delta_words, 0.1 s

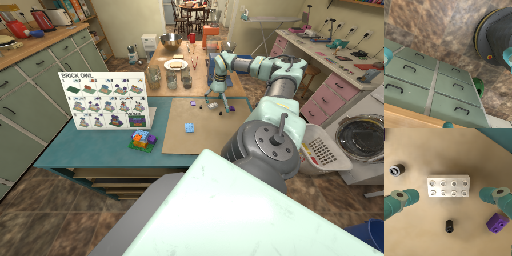R 148 504 631, 0 100 0, 100 0 -4, 125, tips 0 -48 146, 45 26 147, -96 56 128. L -523 337 -226, 0 100 0, 59 0 81, 142, tips 0 82 147, 71 -41 147, -71 -41 147. Base. Head -54 50. Camera 1432, 0 77 64, 100 0 0

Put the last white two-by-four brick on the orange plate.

R right 2 down 15 close 1t500500500i500500500m499501499 L tipaway 0 B500500500
